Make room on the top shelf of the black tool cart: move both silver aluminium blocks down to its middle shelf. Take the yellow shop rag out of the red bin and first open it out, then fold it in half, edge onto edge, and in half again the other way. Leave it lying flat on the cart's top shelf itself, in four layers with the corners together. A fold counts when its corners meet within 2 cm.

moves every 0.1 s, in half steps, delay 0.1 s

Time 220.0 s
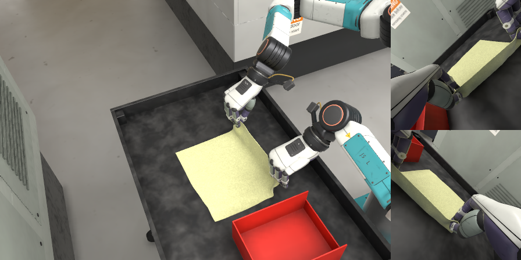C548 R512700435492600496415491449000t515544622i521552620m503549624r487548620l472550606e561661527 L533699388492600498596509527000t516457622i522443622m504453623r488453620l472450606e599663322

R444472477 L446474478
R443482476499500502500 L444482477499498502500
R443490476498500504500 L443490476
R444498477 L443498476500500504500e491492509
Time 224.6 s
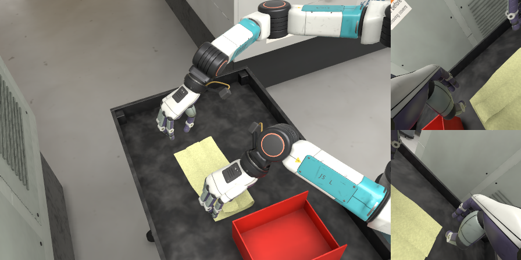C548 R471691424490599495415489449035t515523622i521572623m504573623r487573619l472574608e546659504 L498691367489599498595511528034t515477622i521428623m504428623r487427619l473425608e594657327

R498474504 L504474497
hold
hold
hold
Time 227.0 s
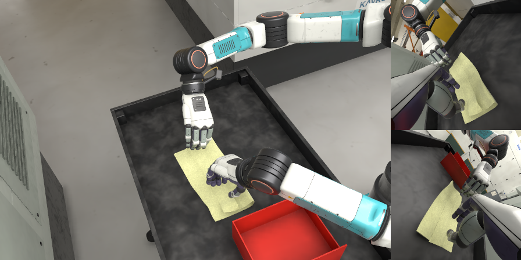C548 R486701420479597487538496407028t515526622i521569623m504569622r487570619l472572608e545666497 L503701380476597494542505409028t515474622i521431623m504431623r487430619l473429608e595664327

R504530497 L501530503497508501500
R500530500 L500530500
R501528503 L502528501
R502524501 L502524501
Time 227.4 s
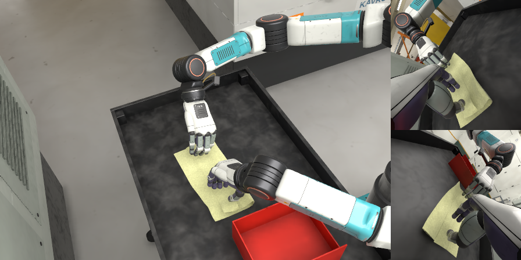C548 R487708420479597486543496410028t515526622i521569623m504569622r487570619l472572608e545669496 L503708381476597494537504407028t515474622i521431623m504431623r487430619l473429608e595668328

R502514501 L500514500
R500504500
hold
L503498499
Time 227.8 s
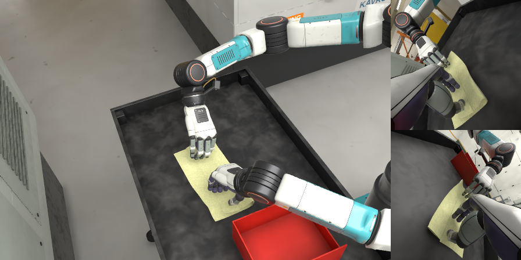C548 R487710420479597486542496409028t515526622i521569623m504569622r487570619l472572608e545670496 L503710381476597494537504407028t515474622i521431623m504431623r487430619l473429608e595669328

hold
Ri500501500 Li500499500
R500500500 L500502500
R500504500 L500504500
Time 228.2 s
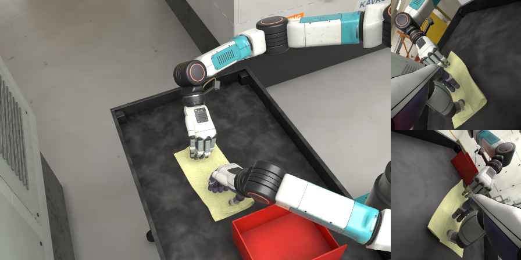C548 R487710420479597486542496409028t515526622i521570623m504569622r487570619l472572608e545670496 L503711381476597494538504407028t515474622i521431623m504431623r487430619l473429608e595669328

R500506500 L499504502
R501504498t500502500i500501500m500499500r500498500l500498500 L497504501t500499500i500499500m500501500r500501500l500503500
R502504496t500505500i500498500m500496500r500495500l500495500 L499504502t500496500i500502500m500504500r500505500l500507500
R503504495r500495500 L498504504
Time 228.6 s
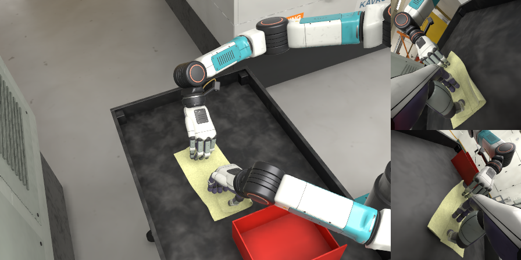C548 R486711419479597487542496409026t514528622i521570623m504568622r487568619l472570608e545670496 L503711381476597494538504407027t515473622i521430623m504432623r487432619l473431608e595670329

R503506495t501504500m500496500r500495500l500495500 L497504505m500504500r500505500l500505500
R503506495t501504500i500497500m500496500r500495500l500495500 L497504505t500497500i500503500m500505500r500505500l500504500
R504504493t501504500m500496500r500495500l500495500 L497504505t501497500r500505500l500504500
R504506493t501504500i500497500m500496500r500495500l500495500 L497504505t501497500i500503500m500505500r500505500l500504500
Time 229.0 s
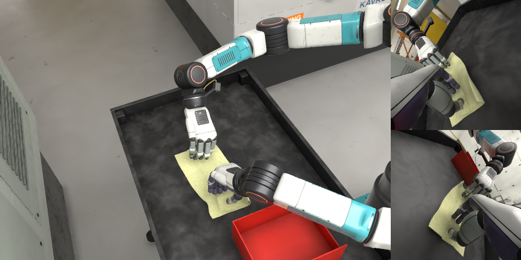C548 R487711418479597487542497409018t513531622i521567623m504562622r487561619l472563608e545670495 L502711382476597494538503407019t514470621i521434623m504438623r487438619l473438608e594670330

R504506493t502505500i500497500m500496500r500495500l500495500 L497506505t501496500i500503500m500505500r500505500l500504500
R504504493i500497500m500496500r500495500l500494500 L496506507i500503500m500505500r500505500l500504500
R504506493t502505500i500496500m500496500r500495500l500494499 L496506507t501496500i500503500m500505500r500505500l500504500
R503506495t502505500i500496500m500496501r500495500l500495499 L499506506t502495500i500504499m500505500r500505500l500505499
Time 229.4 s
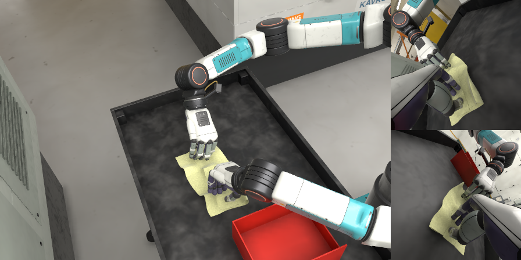C548 R488711417479597487542497409013t513534622i521564623m504558623r487555620l472556607e545671495 L502711383476597494538504407014t513468622i521437623m504443623r487445619l472443608e593670331

R502506496t502502499i500496499m500495500r500495500l500495499 Lt502495500i500504499m500505500r500505500l500505499
Ri500495499m500494500r500495500l500499500 L499506502t502494500m500506500r500505500l500504499
Rt502502499i500496499m500493499r500496500 Lt502498500i500501500m500506500r500505500l500500501
R500506500501500498500i500498500m500493499l500498500 L500508500m500506499l500502500
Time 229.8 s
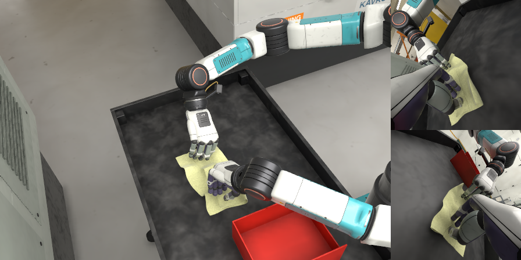C548 R488711416479597486542497410010t513532622i521560622m504554624r487549620l472553607e545671495 L502711384475597494538504407009t513467623i521439622m504448624r487451620l472448607e593670331

Rm500493499l500497499 Ll500503500
Lt502498499i500501500
Ri500497499m501497498 Li500501500
Ri500495499
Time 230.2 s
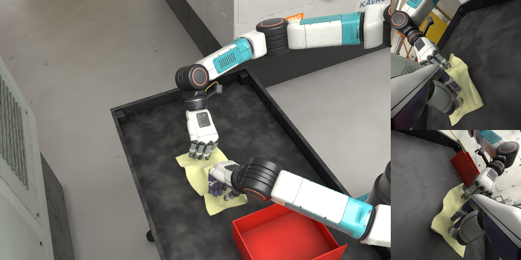C548 R488711416479597487543497410009t513532623i521559622m503552625r487548620l472550606e545671494 L502711384475597494537504407009t513468622i521440622m503450624r487453619l472450606e593670331

Ri500497499 Li500503499
Ri500501500 Li500505499
Ri500498499 Li500503499
Ri500495498m500498499 Li500499500
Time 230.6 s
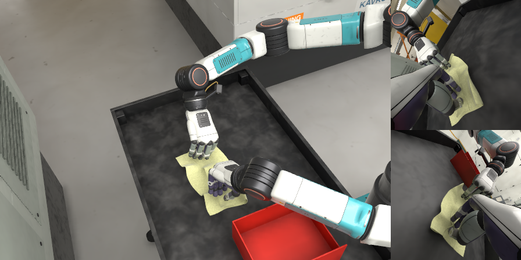C548 R488711416479597487543497410008t513532623i521558622m504552624r487548620l472550606e545671494 L502711384475597494537504407008t513468622i521442622m503450624r487453619l472450606e593670331

Ri500497499 Li500502500
Ri500503501 Li500505499
L501506498
R499502502i500502500 L501502498i500505499
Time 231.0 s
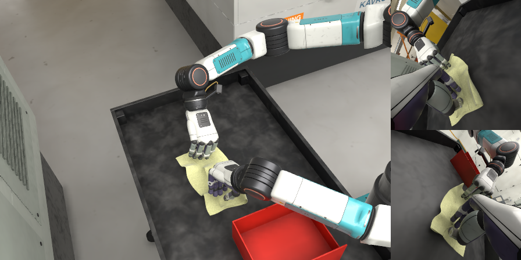C548 R488711416479597487543497410009t513532623i521560622m504552624r487548620l472550606e545671494 L502711384475597494537504407007t513469622i521443622m503450624r487453619l472450606e593670331

R497496501i500498499 L499498497i500505499
R497488501i500499500 L499490497i500505499
R496482498i500501500 L496484498i500505499
R496482498 L496484498i500505499
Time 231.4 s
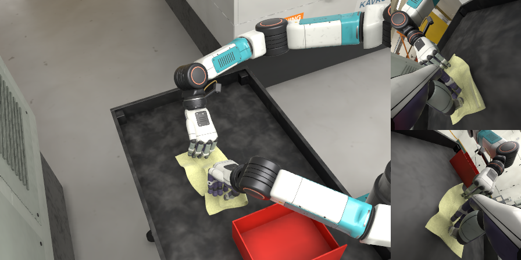C548 R487709416480597487542497409005t515535622i522559622m504550623r487548620l472550606e545670494 L501709384476597494538504407002t515467622i521448620m504452623r487453619l472450606e593669331

R496486498i500499500 L496486498t501492498i499503499m501502499
Ri500495499 Lt502484495i499506498m501504498
L500496500t503477491i499509496m501507497
Ri500495499r500504500l500503501 Lt503478491
